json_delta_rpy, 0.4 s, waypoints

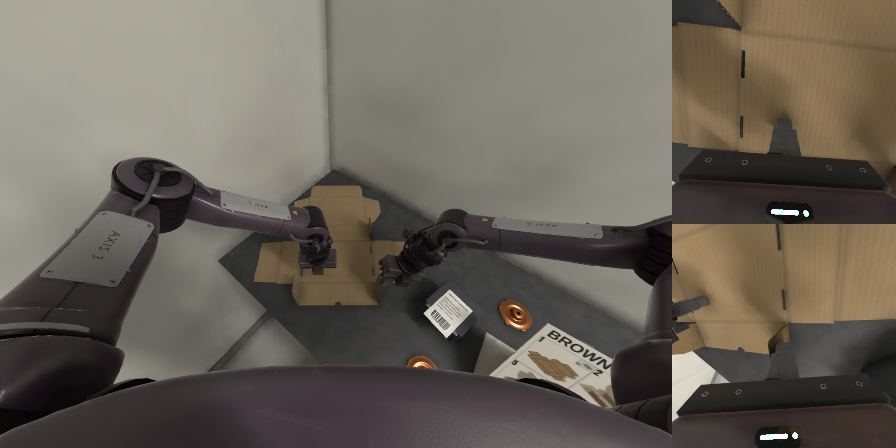R 397 -146 66, 0 34 -94, 1 -94 -34, 0. L 467 54 16, 16 1 -99, 2 -100 0, 0. Base. Head 0 53. Camera 129 -1 713, 60 0 -80, 0 -100 0

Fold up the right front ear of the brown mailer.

{"right": {"position": {"x": 0.3, "y": 50.0, "z": -30.8}}, "left": {"position": {"x": -1.0, "y": -0.6, "z": -4.5}, "rotation": {"roll": -0.1, "pitch": 0.1, "yaw": 0.0}}, "base": {"forward": 0.0, "left": -0.1, "turn_left": 0.0}}
